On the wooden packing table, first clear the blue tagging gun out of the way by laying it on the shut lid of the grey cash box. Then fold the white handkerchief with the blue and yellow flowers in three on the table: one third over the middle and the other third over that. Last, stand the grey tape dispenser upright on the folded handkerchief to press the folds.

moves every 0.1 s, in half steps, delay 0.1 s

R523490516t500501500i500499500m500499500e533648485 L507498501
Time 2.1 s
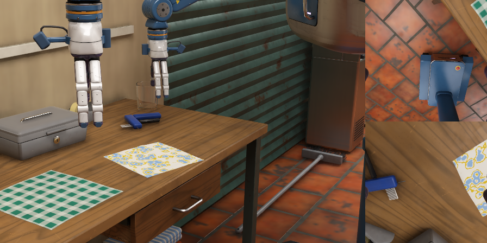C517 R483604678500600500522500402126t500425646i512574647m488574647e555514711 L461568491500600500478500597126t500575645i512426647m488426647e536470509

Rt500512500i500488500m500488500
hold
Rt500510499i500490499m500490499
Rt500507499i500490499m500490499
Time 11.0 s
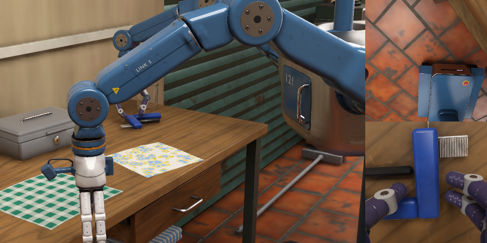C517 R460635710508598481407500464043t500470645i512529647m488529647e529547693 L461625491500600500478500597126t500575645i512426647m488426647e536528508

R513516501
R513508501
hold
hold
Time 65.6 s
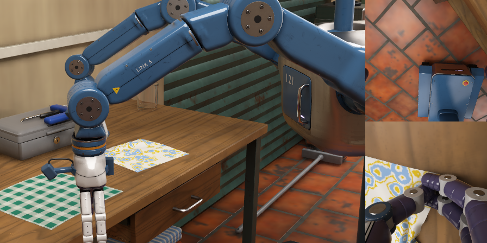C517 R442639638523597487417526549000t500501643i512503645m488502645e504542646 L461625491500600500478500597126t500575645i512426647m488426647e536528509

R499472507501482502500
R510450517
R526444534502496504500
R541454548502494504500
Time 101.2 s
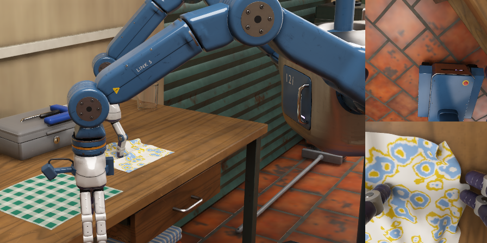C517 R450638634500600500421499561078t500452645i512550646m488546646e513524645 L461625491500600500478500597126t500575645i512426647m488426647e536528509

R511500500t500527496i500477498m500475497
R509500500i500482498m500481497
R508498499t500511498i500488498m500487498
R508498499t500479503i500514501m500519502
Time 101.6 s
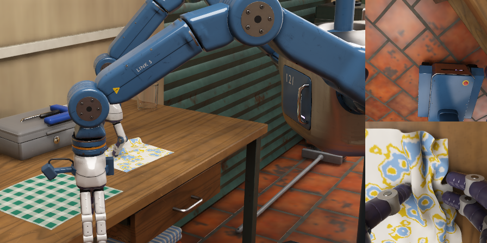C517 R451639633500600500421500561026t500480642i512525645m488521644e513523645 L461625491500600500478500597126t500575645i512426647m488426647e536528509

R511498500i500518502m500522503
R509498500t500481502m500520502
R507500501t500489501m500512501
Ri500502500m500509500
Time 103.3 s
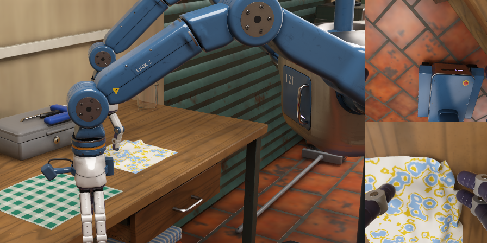C517 R449629624500600501421500561068t500457646i512542647m488542647e515519637 L461625491500600500478500597126t500575645i512426647m488426647e536528509

hold
hold
hold
hold
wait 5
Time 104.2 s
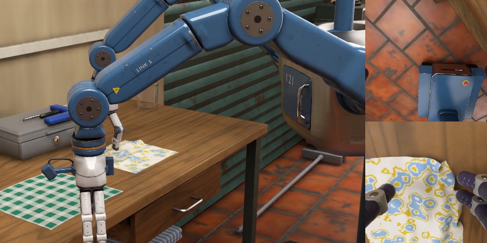C517 R449629625500600500421500561068t500457646i512542647m488542647e515519637 L461625491500600500478500597126t500575645i512426647m488426647e536528508

hold
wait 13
R512500527500498500500t500502500i500498500m500498500
R522500554t500505500i500495500m500495500
R531500574500496500500t500505500
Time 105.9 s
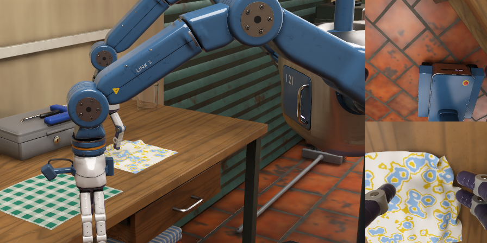C517 R450629628500600500420500560066t500458646i512541647m488541647e516518639 L461625491500600500478500597126t500575645i512426647m488426647e536528509

R535502583500496500500t500505500i500495500m500495500
R533502579503496501500t500505500i500495500m500495500
R531500574503496501500t500503500i500498500m500497500
R526500563504496498500t500511498i500492499m500492499
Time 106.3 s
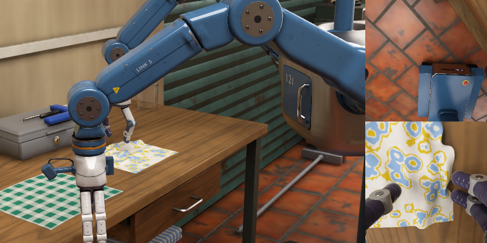C517 R456630643499600499418500557054t500464646i512535647m488535647e520518657 L461625491500600500478500597126t500575645i512426647m488426647e536528508

R524500555t500504499i500497499m500496499
R520504541t500499500i500499500m500499500
R516510530502498499500
R513514519m500502501
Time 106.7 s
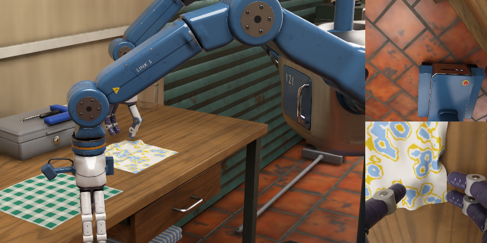C517 R459632654500600500417500555047t500467645i512532646m488531646e525521670 L461625491500600500478500597126t500575645i512426647m488426647e536528508

R509516511
R510518507m500501500
R509518505
R508516503
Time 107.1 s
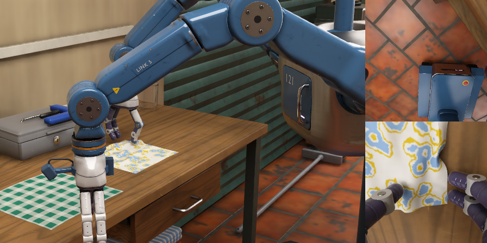C517 R460636654500600500416500555049t500466645i512532646m488532647e523523670 L461625491500600500478500597126t500575645i512426647m488426647e536528508

R506514504
R507508506
hold
hold
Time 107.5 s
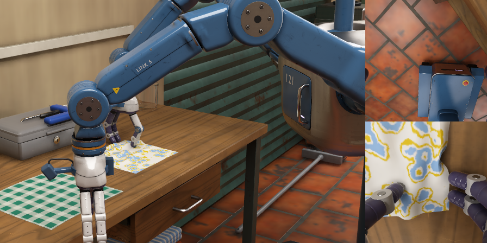C517 R460638654500600500416500555049t500466645i512532646m488532647e522524670 L461625491500600500478500597126t500575645i512426647m488426647e536528509

hold
R512498501t500505500i500494500m500494500
R515498500t500511500i500488500m500488500
R515500500t500512500i500488500
R513500501t500511500i500488500m500488500
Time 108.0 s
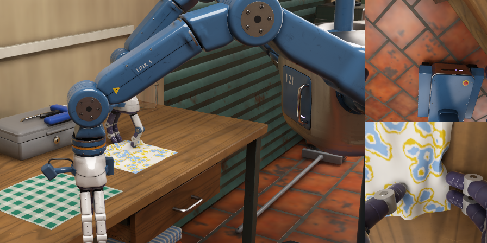C517 R461638654500600500416499555035t500473645i512525647m488526647e522523670 L461625491500600500478500597126t500575645i512426647m488426647e536528509

R512500501t500503500i500499500m500499500
R511500504t500510497i500492498m500492498
R512500503t500520492i500485494m500484494
R513498501t500525488i500480492m500479492
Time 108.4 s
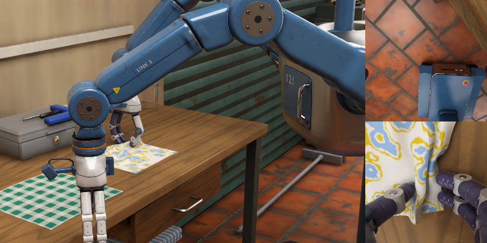C517 R462639653500600500416500555015t500484644i512516645m488517646e523523670 L461625491500600500478500597126t500575645i512426647m488426647e536528509

R513496501t500518491i500484494m500484494
R513496501t500509496i500490497m500490497
R512498501t500506498i500493498m500493498
R512498503t500504499i500494498m500495499
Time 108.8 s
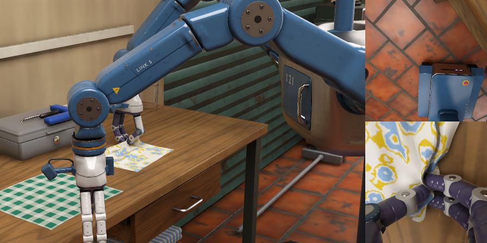C517 R463638652500600500417500555000t500496639i512506643m488507643e523523670 L461625491500600500478500597126t500575645i512426647m488426647e536528509

R512498503t500502500i500496499m500497499
Rt500500501i500498500m500499500
Rt500498502i500500501m500501501
Rt500496503i500501501m500502501
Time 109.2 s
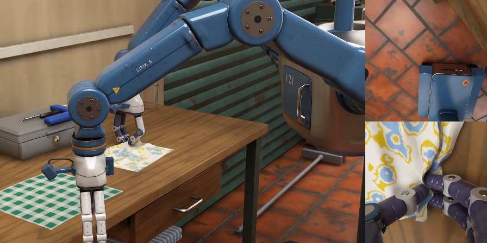C517 R464639652500600500416500555000t500493642i512507644m488508644e523523670 L461625491500600500478500597126t500575645i512426647m488426647e536528509

Ri500502501m500502501
Rt500497502i500502501m500502501
Rt500497501
Rt500497501i500502501m500502501
hold
R506498504m500502501
hold
Rt500499501m500502501
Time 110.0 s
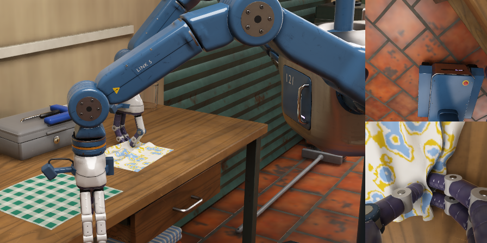C517 R463638652500600500417500555003t500489644i512509646m488509645e523522670 L461625491500600500478500597126t500575645i512426647m488426647e536528509

Ri500501501
R509500505t500499501
R507500506t500498501i500502501m500503501
R501498508t500495501i500505501m500506501
R499498512t500492501i500509501m500508501
R499498512t500492500i500509500m500508501
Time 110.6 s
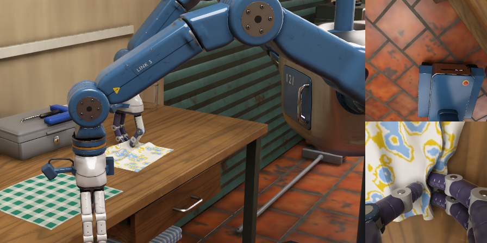C517 R463638652500600500416500555009t500486645i512512647m488513646e523523670 L461625491500600500478500597126t500575645i512426647m488426647e536528509

R500484509t500494500i500508500m500507501
R500460504t500495500i500506500m500506501
R487448499498502496500t500499500i500502500m500502500
R463456490496502491500
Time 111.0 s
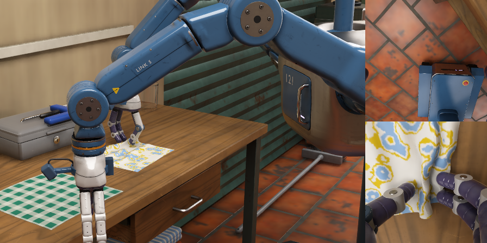C517 R461635653500600500417500555024t500479645i512520647m488520647e524521670 L461625491500600500478500597126t500575645i512426647m488426647e536528509

R447478484493500488500i500499500m500499500
R443494484490500487500
R451502489490500487500
R463506495493500488500
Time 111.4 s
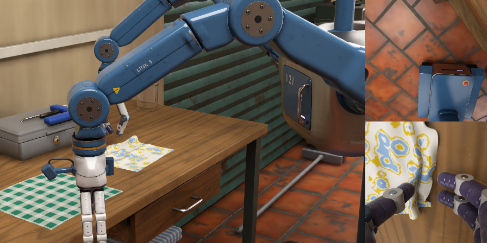C517 R450629649508600495417509555024t500479645i512520647m488520647e517524660 L461625491500600500478500597126t500575645i512426647m488426647e536528508

R479504498494500492500
R496500500
hold
hold
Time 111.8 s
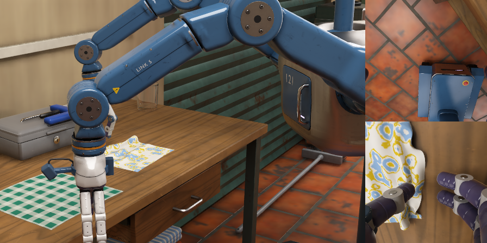C517 R444630648515598491418518554024t500479645i512520647m488520647e510531654 L461625491500600500478500597126t500575645i512426647m488426647e536528509

hold
R527496506504502505500t500488500i500512500m500512500
R549492507506502508500t500476500i500524500m500524500
R568486509507502512500
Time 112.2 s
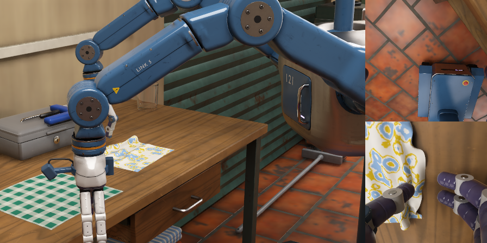C517 R446630648513599492418516554029t500476646i512522647m488522647e512529655 L460625491500600500478500597126t500575645i512426647m488426647e536528509

R575484511507500512500
R571490512509500509500
R565496513508502508500
R554502513505502507500
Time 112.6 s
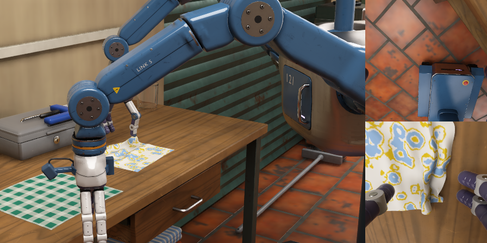C517 R459628649504600497417506555070t500456645i512543647m488543647e523519666 L461625491500600500478500597126t500575645i512426647m488426647e536528508

R547506512504500505500
R536508512
R529510511504500500500
R519512509
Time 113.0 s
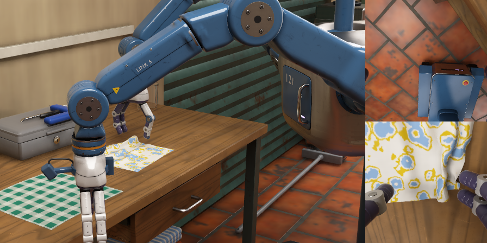C517 R468630651500600499417501555071t500455645i512544647m488544647e530519675 L461625491500600500478500597126t500575645i512426647m488426647e536528508

R513514505
R511516506
R510516507
R509516505
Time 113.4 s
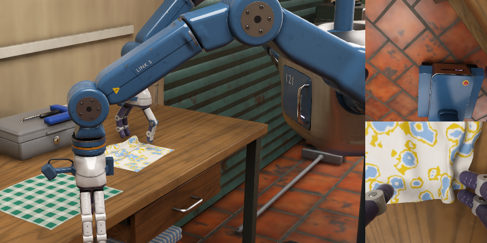C517 R469633651500600501417500555071t500455645i512544647m488544647e529520675 L461625491500600500478500597126t500575645i512426647m488426647e536528508

R509516505
R509514505
R507512506
R507506506
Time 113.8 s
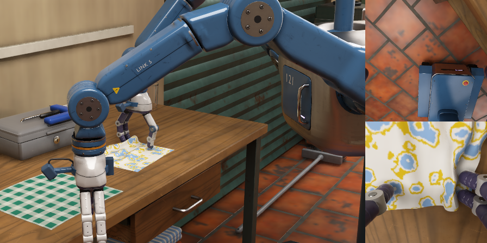C517 R469637651500600501417500555071t500455645i512544647m488544647e527521674 L461625491500600500478500597126t500575645i512426647m488426647e536528508

hold
Ri500501500m500501500
hold
Rt500494500i500507500m500507500
R512500503t500482500i500521500m500521499
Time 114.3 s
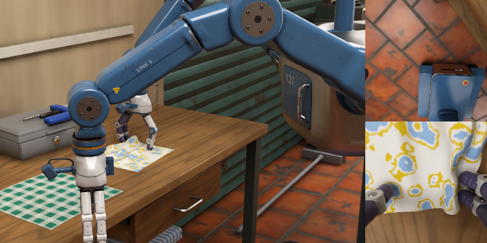C517 R469638651500600501417499555071t500455645i512544646m488544647e527522674 L461625491500600500478500597126t500575645i512426647m488426647e536528509

R516500502t500480500i500527499m500528498
R516500502i500525497m500525497
R516500502t500491499i500512498m500507499
R516500502t500494499i500499500m500496501
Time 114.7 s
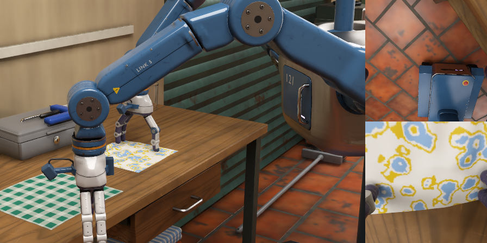C517 R470638650500600501417500555120t500435646i512572645m488572645e527522674 L461625491500600500478500597126t500575645i512426647m488426647e536528509

R514498502i500493501
R514498502i500493501m500496501
R514498502t500501500i500496501
R514498502t500502501m500498501
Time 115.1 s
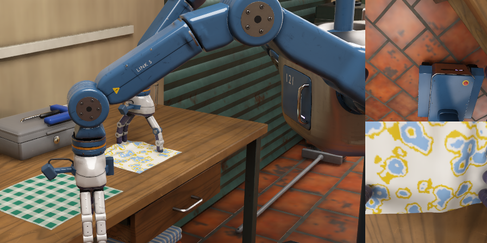C517 R472639650500600500417500555120t500430645i512568646m488567646e527521674 L461625491500600500478500597126t500575645i512426647m488426647e536528509

R514498502t500506502i500495501m500495501
R513498501t500508503i500494502m500494502
R513500501m500495501
R514500502t500504501i500497501
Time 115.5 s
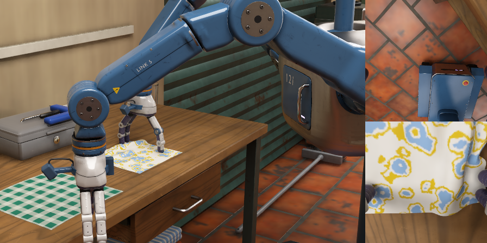C517 R473638649500600500417500555112t500434646i512563647m488563647e528521674 L461625491500600500478500597126t500575645i512426647m488426647e536528509

R512502503t500501500i500499500m500499500
R511502504i500500499
R511502504t500499499
Rm500500499
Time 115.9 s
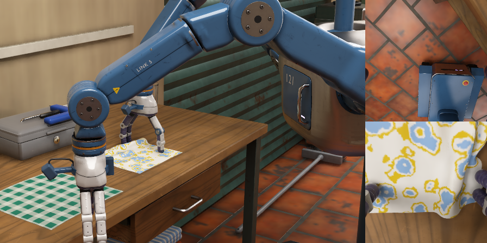C517 R474638648500600500417500555106t500438647i512561648m488561648e528521675 L461625491500600500478500597126t500575645i512426647m488426647e536528509

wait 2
Ri500499500m500499500
hold
R509494505
R508486503
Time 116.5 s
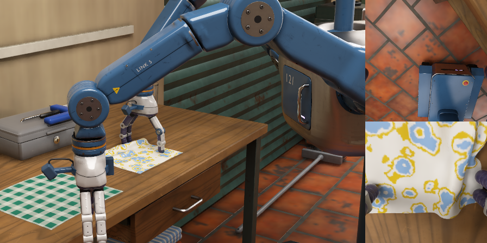C517 R474638648500600500417500555107t500437646i512561647m488561647e528521675 L461625491500600500478500597126t500575645i512426647m488426647e536528509

R508478503498502501500t500496500i500505500m500505500
R509474505
R510482507500500500500
hold
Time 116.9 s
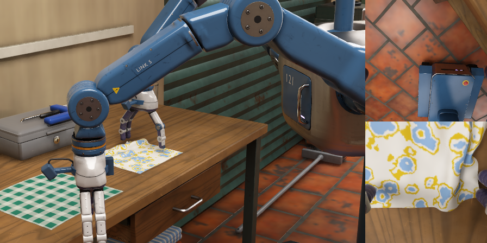C517 R474634648500600500417500556115t500434646i512565647m488565647e530519676 L461625491500600500478500597126t500575645i512426647m488426647e536528509

hold
hold
R502496505t500507500i500495500m500494500
R497496503t500512500i500489500m500488500
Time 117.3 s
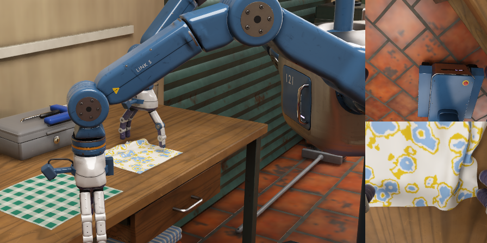C517 R473634648500600500417500555112t500435646i512564647m488564647e530519675 L461625491500600500478500597126t500575645i512426647m488426647e536528509

R495496502i500489500m500489500
R493496503t500507500i500489500m500489500
R493496503i500489500m500488500
R494496501t500504500i500489500m500488500
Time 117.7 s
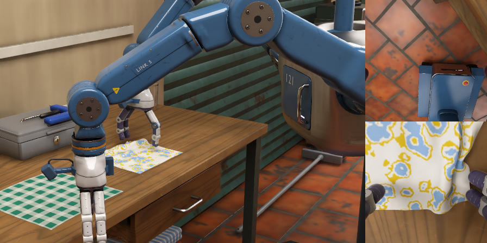C517 R471634647500600500417500555089t500445646i512552647m488551647e529518673 L461625491500600500478500597126t500575645i512426647m488426647e536528508

R494496501t500506499i500489500m500488500
R492496501t500508499i500488500m500488500
R493496503t500509500i500488500m500488500
R493496503t500509500i500488500m500488500
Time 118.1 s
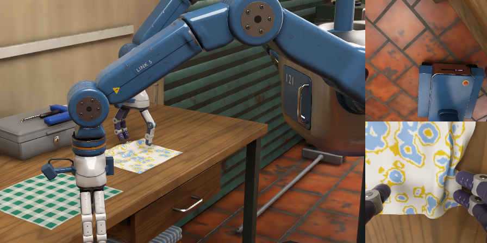C517 R467633646500600500417500555068t500453645i512538647m488537647e527518669 L461625491500600500478500597126t500575645i512426647m488426647e536528509

R492496501t500509500i500488500m500488500
R492496501t500511500i500488500m500493500
R494496501t500512500i500494500m500494500
R492496501t500512500i500496500m500496500
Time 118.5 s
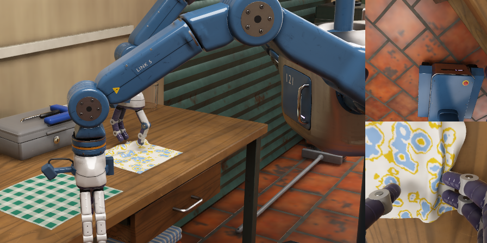C517 R464633646500600500417500555040t500467646i512523647m488524647e524518665 L461625491500600500478500597126t500575645i512426647m488426647e536528509

R492496501t500506500m500499500
R493496503t500506498i500493498m500493498
R493496503t500505500i500499500m500499500
R492496501t500506499i500496499m500496499
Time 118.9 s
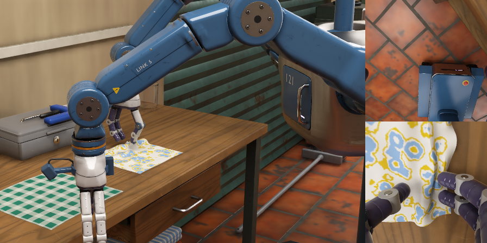C517 R461633645500600500417500555027t500475645i512519646m488520646e523518663 L461625491500600500478500597126t500575645i512426647m488426647e536528509

R492496501t500502501i500502501m500502501
R494496501i500502500
R495496502
R495496502m500501500
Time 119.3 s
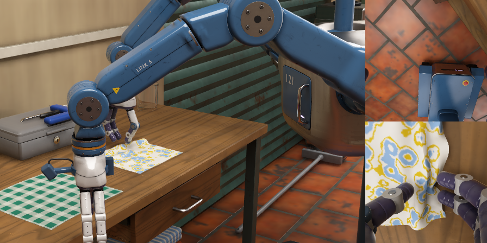C517 R458632645500600500417500555025t500478646i512520646m488520647e521518661 L461625491500600500478500597126t500575645i512426647m488426647e536528509

R495496502
R495496502501500502500
R496496502
R499496503
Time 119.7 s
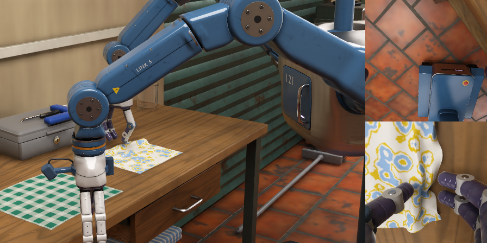C517 R456632644499600500417500555026t500478646i512521646m488521647e520519659 L461625491500600500478500597126t500575645i512426647m488426647e536528509

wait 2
R504498505
hold
R506500504
R503508503
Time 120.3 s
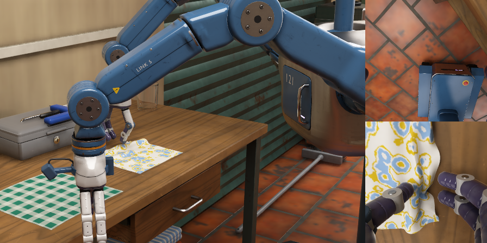C517 R455632644499600500417500555026t500478646i512521646m488521647e520519658 L461625491500600500478500597126t500575645i512426647m488426647e536528508

R503518501502502499500
R503522501
R503518501
R505516502
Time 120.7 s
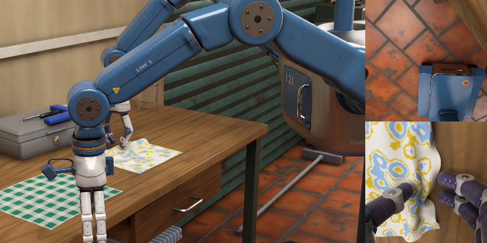C517 R455636644500600500417500556026t500478646i512521646m488521647e518521657 L461625491500600500478500597126t500575645i512426647m488426647e536528508

R506512504
R507508506
hold
hold
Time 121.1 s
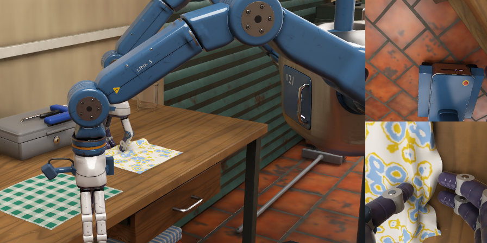C517 R455638644500600500417500556026t500478646i512521646m488521647e516523656 L461625491500600500478500597126t500575645i512426647m488426647e536528508

hold
Rt500505500i500496500m500495500
hold
Rt500505500i500496500m500495500
Rt500505500i500496500m500495500
Rt500505500i500496500m500495500
